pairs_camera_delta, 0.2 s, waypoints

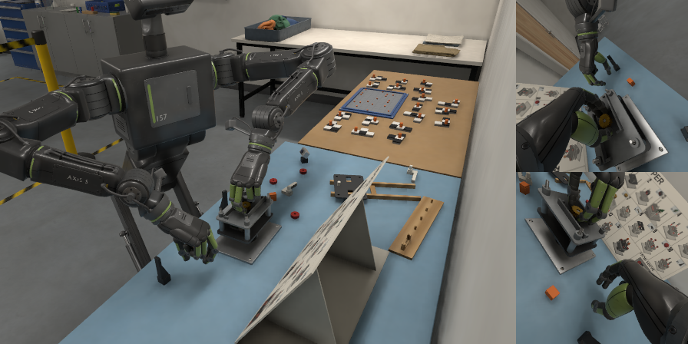R -144 196 904, 2 87 50, 100 2 -7, 31, tips 15 24 125, 24 70 125, 6 69 125, -10 40 66, -21 39 59. L -33 81 989, 3 87 48, 48 -44 76, 27, tips 16 -25 125, 24 -67 125, 6 -67 125, -10 -43 56, -22 -42 51. Base. Camera 673, -2 -87 -50

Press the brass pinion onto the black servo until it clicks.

R: position x=+0 y=+0 z=+0 rotation rx=-0.1 ry=+0.0 rz=+0.1 grip=+1 thumb thumb_x=+0 thumb_y=+0 thumb_z=+0 index index_x=+0 index_y=+0 index_z=+0 middle middle_x=+0 middle_y=+0 middle_z=+0 ring ring_x=+0 ring_y=+0 ring_z=+0 little little_x=+0 little_y=+0 little_z=+0 | L: position x=+0 y=+0 z=+0 rotation rx=-0.1 ry=+0.0 rz=+0.0 grip=+4 thumb thumb_x=+0 thumb_y=+1 thumb_z=+0 index index_x=+0 index_y=-4 index_z=+0 middle middle_x=+0 middle_y=-3 middle_z=+0 ring ring_x=+0 ring_y=+2 ring_z=+5 little little_x=+0 little_y=+2 little_z=+5
